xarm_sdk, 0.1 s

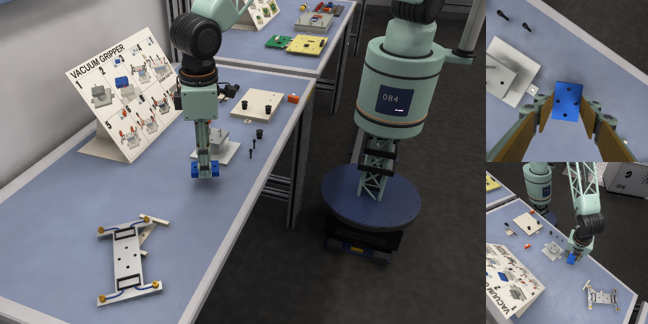R 886 -454 68, 0 0 -100, 90 44 0, 51. Base. Camera 1628 -59 682, -75 -29 -59, -36 93 0
arm.set_servo_cartesian([885.8, -454.5, 67.6, 179.9, 0.0, 116.4])
arm.set_gripper_position(248)
base.move(0.0, 0.0, 0.0)

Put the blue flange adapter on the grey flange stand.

arm.set_servo_cartesian([855.4, -461.9, 93.6, 179.9, 0.0, 129.9])
arm.set_gripper_position(202)
